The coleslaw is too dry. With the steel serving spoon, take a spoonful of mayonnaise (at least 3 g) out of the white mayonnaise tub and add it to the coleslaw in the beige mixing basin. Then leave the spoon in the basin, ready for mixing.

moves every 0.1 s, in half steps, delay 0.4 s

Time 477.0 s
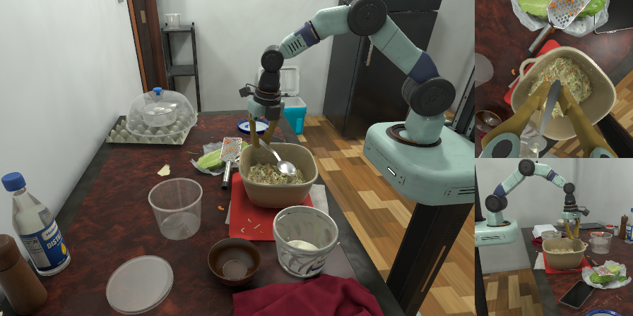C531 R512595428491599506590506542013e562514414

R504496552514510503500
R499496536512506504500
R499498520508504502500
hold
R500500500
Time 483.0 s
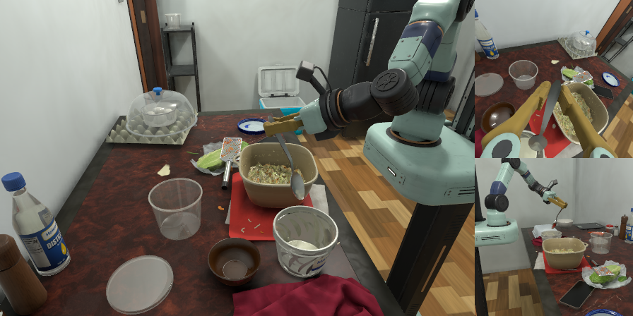C531 R513563381429548551559501581013e582505382

R473584479494464488500
R475584481496464488500
R481570483496470490500
R487552486496480492500
R496528494498490494500
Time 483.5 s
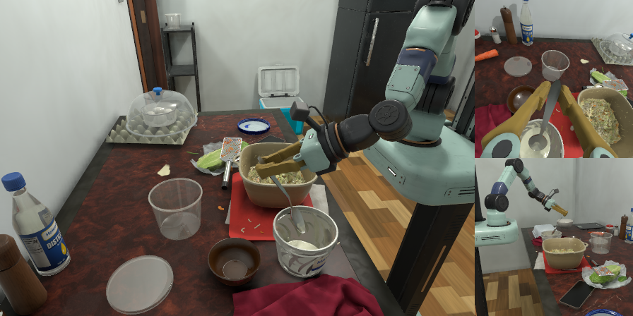C531 R507578365420555525530501595013e578510378

R498510500
hold
hold
hold
hold
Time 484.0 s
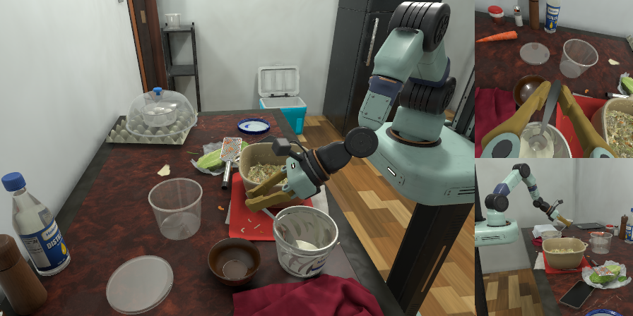C531 R503594362421561505509502600013e571515377

hold
hold
hold
hold
hold
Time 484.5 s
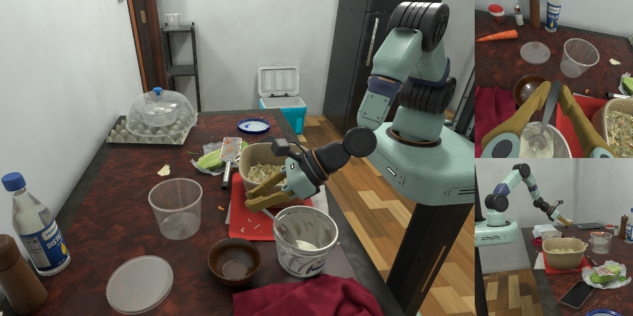C531 R503594362421561505508502600013e570515377

hold
hold
hold
R503512486498484500500
R509522474498470500500
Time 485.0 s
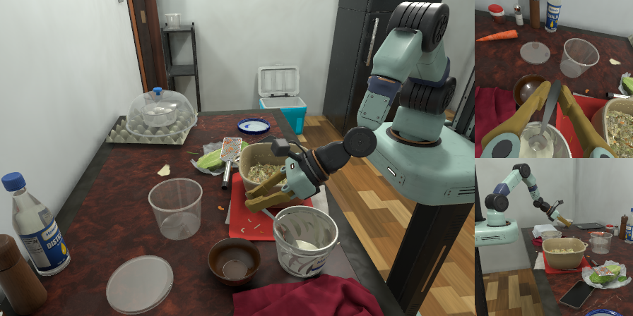C531 R503594362421561505508502600013e570515377

R513524479498478500500
R512520494
R498516500500498492500
R482516503501500482500
R470518503501500474500
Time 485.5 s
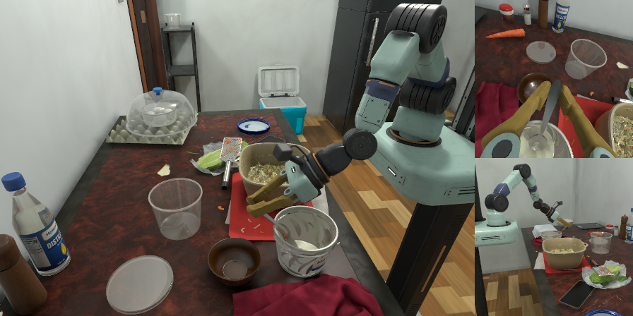C531 R504596359421561497498503600013e569516377

R468520503501500470500
R474518501501500472500
R480514497501500478500
R486512497499500482500
R496512498499498482500
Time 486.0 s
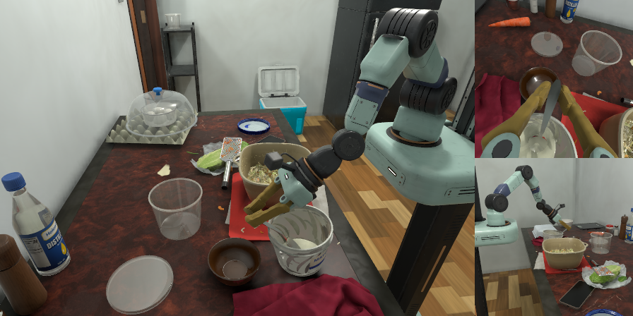C531 R502601358429570494495504600013e566518379

R506514500499498482500
R514512499499500482500
R518512499499500484500
R520512499501500484500
R520512501501500486500
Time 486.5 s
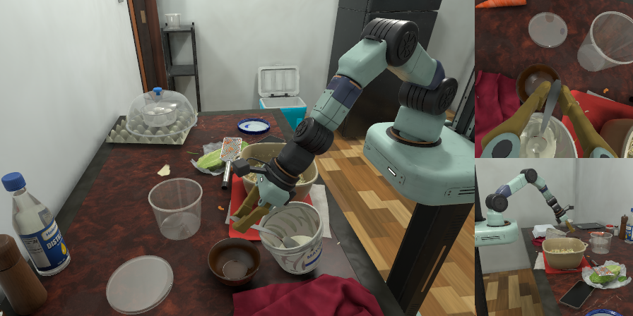C531 R497606358445583494496505600013e561522381

R506508502501500486500
R494504502499500484500
R488502500499500480500
R488502498499498478500
R494500498499498482500
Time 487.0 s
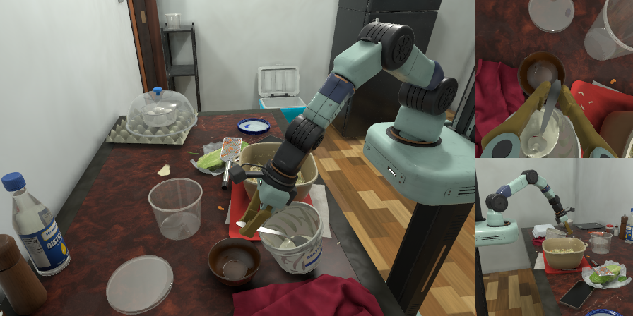C531 R501609358457590494497505600013e560523381

R500496500500500490500
R506494502500500494500
R510494502500500496500
R512496500500500496500
R512498500500500496500
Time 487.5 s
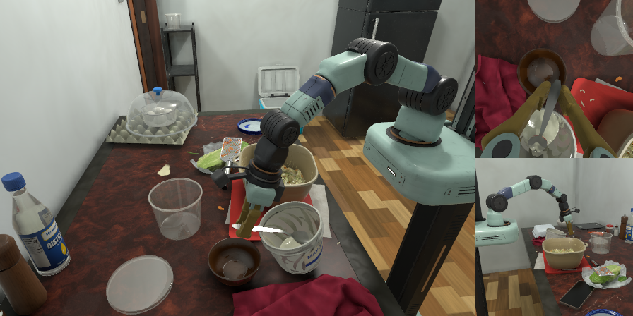C531 R499609358474596493497506600013e556530382

R508498506500506494500
R500496512500512492500
R499496518500518492500
R501496524500522494500
R505496526500526494500
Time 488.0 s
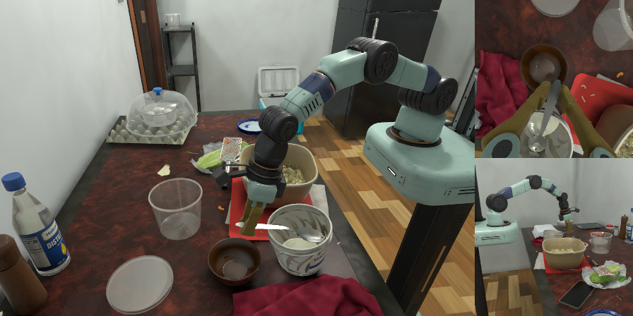C531 R501608358478597493498506600013e556529382

R507494528500526494500
R509494526500526494500
R511494524500526494500
R509498518500518496500
hold
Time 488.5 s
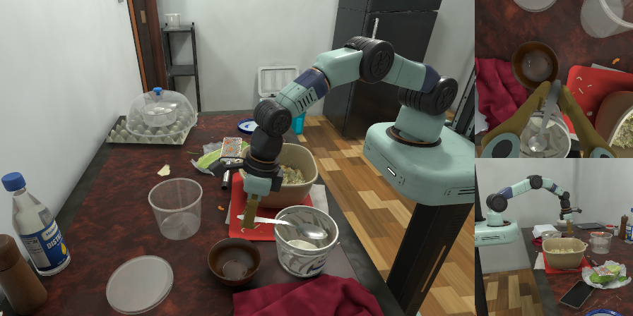C531 R502607364484599496518507598013e555529385

hold
hold
hold
hold
hold
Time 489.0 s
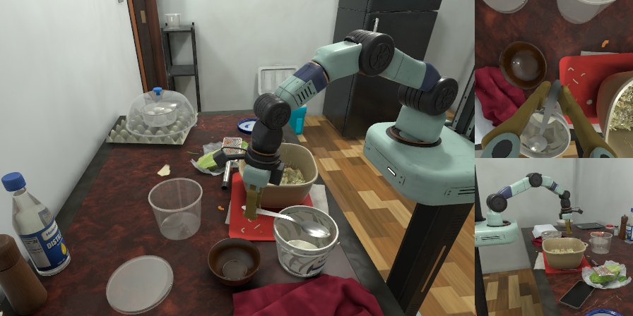C531 R504606368486599498533507594013e556527386

hold
hold
hold
R500498500
R496494496502494510500
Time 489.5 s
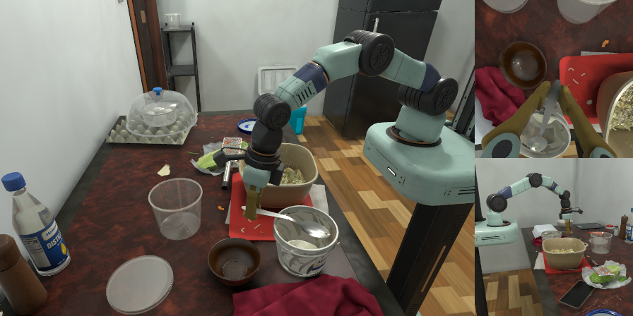C531 R504606368486599498532507594013e555527386

R492490492505490518500
R494486490505488522500
R496486488505488522500
R496486488505486522500
R496488488507486522500
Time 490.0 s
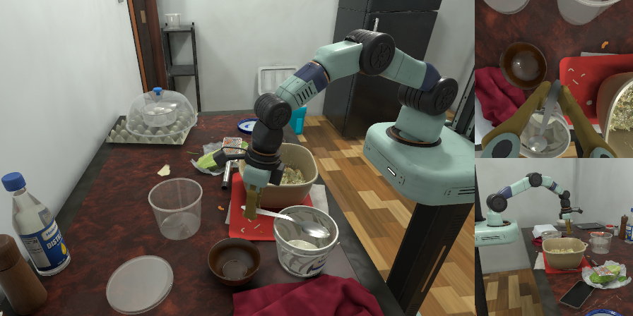C531 R504606367483599498531507595013e556526386

R493488484509484522500
R491486478513482522500
R489488476517482521500
R491488476517482523500
R493490476517482523500
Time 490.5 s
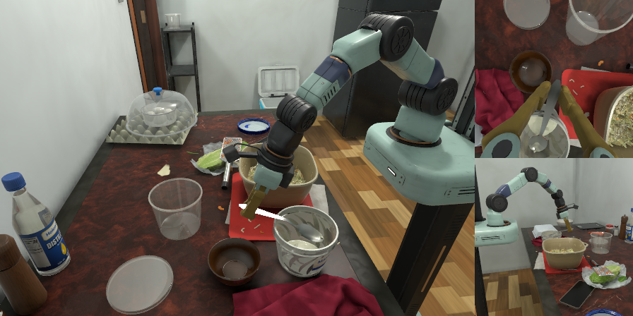C531 R502602364464593501518506598013e561520384

R497490478517482523500
R505486484515486527500
R512480492513488532500
R518478493511490532500
R520480493511490534500
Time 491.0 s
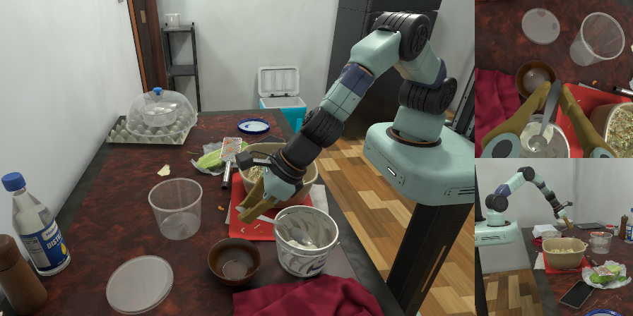C531 R500599358445583506501493600013e565519379

R522484491511490534500
R524488491509490534500
R526490493509490534500
R526494495509490532500
R516510499507494520500
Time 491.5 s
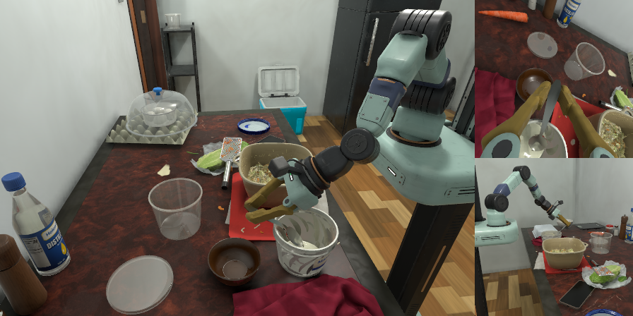C531 R503595355423564508493479598013e571518374

R504524504504500506500
R498524508502504492500
R498518510501508484500
R500514510501510482500
R502514508499510482500
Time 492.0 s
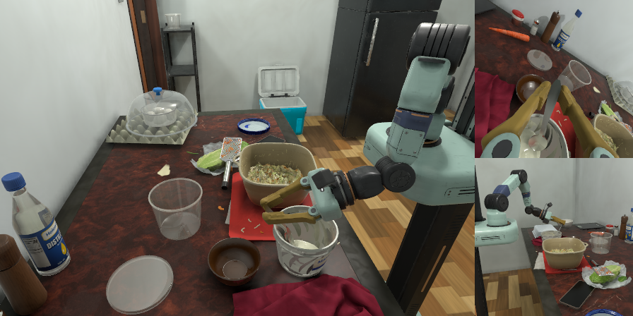C531 R509593353408540505492469595013e574523366

R504514506499510482500
R504514506497510482500
R506514502495510484500
R508514498495510484500
R510510496494510488500
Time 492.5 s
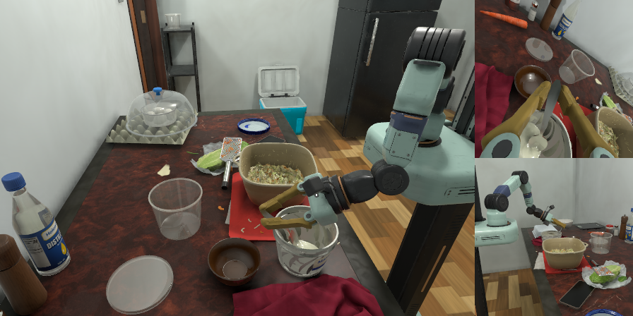C531 R509598356414550512495469595013e573523367

R508502494492508494500
R502480492494502502500
R494460492500494510500
R492464492505488518500
R494478490507486522500
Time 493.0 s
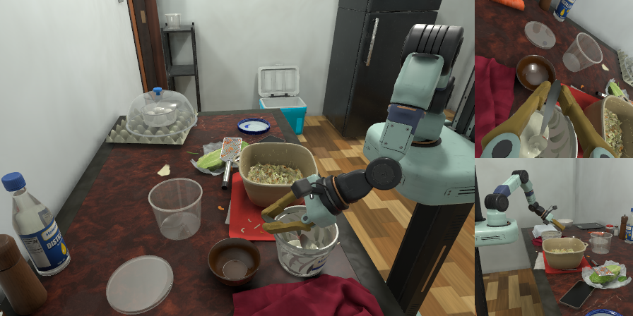C531 R511602356424562517500473596013e573522368

R496488490507486524500
R496490490505486524500
R498502494505488518500
R498514498502492510500
R498518502500500500500
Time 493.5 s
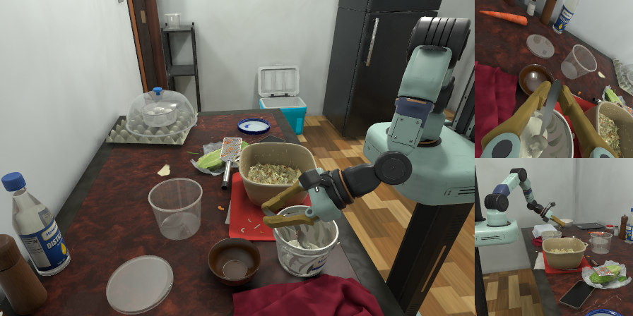C531 R510595353417554513497472596013e575520368

R498514508500506488500
R500512510499510482500
R502512510495512484500
R504510508493512486500
R504508504493512486500
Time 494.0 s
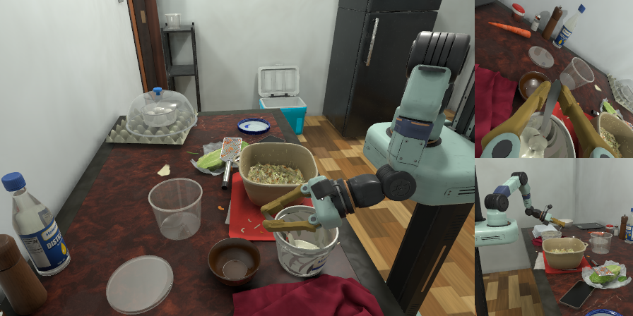C531 R509597352410543508493468595013e574525365

R504506500492512488500
R504502498490512492500
R502490504488510500500
R501476514486510507500
R499470520484510511500
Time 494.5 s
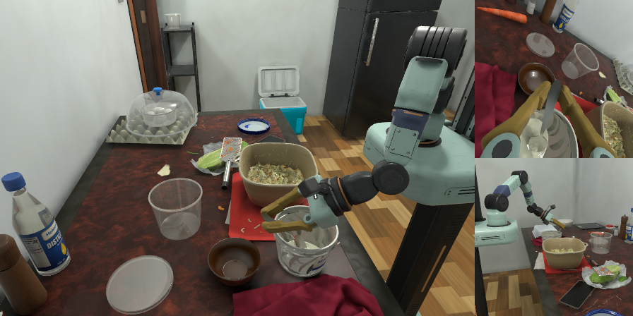C531 R510600354418555514499473596013e574523367

R497470518486508511500
R496482512492504506500
hold
R500500500
hold
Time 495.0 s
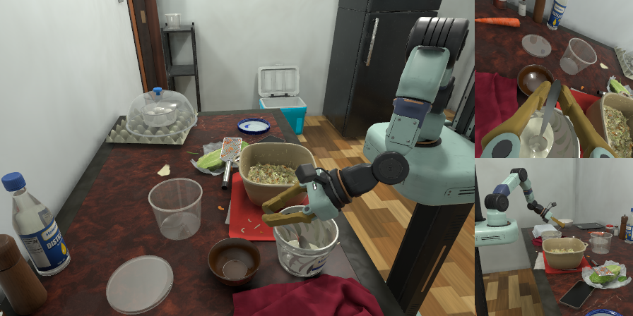C531 R511596356419556515508485599013e575519369

hold
hold
hold
R503496514490506506500
R503492526479512515500
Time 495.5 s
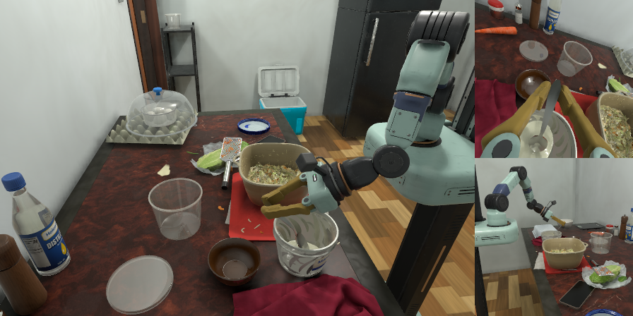C531 R510594357417554515510488599013e575518370

R505492532475514517500
R507494532477514517500
R507496532477514517500
R507498530477514517500
R509502530477514517500
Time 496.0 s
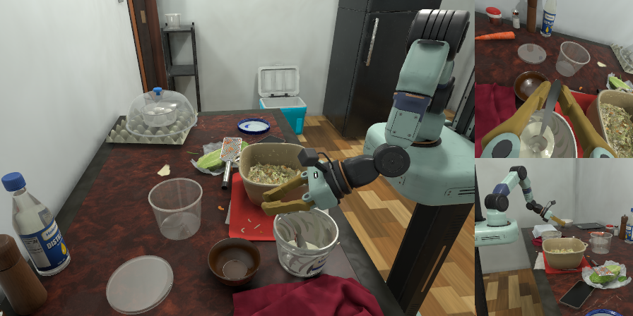C531 R511593360415551514515497599013e575517371

R511506530477514515500
R511516528477512515500
R509528522478510513500
R500526508484500503500
R494516494490490490500
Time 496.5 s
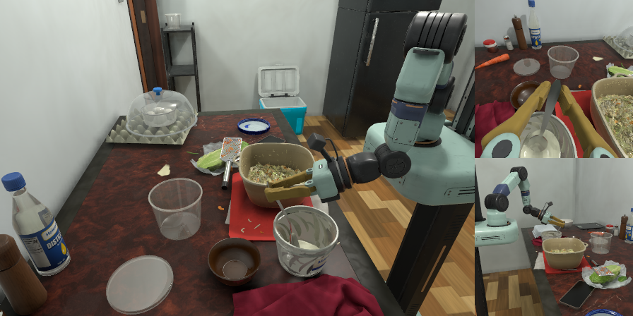C531 R513592368410540515525522594013e574519370

R494512488495484484500
R493510486497480486500
R498510488497478486500
R500510490499480484500
R500508494501480486500
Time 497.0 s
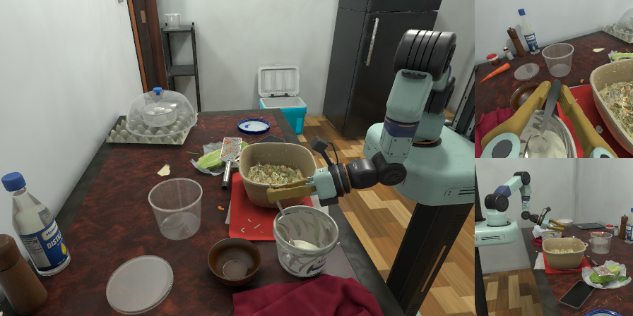C531 R514597372408538511526538588013e571524368

R500504496504482490500
R500484502504494498500
R498464508502508508500
R498466510503518516500
R498480508503524520500
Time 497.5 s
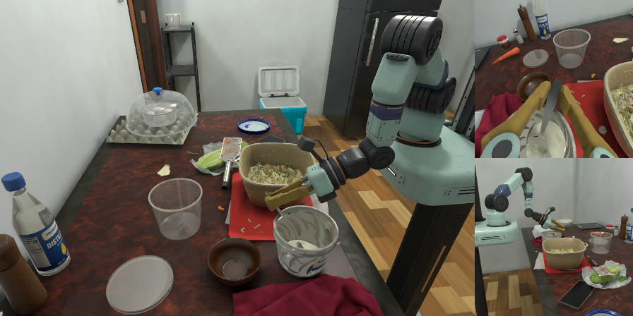C531 R513600369414551493514536592013e567519377

R500490506503526520500
R502494504505526520500
R502504502503520516500
R502516500500512510500
R498518496496500500500
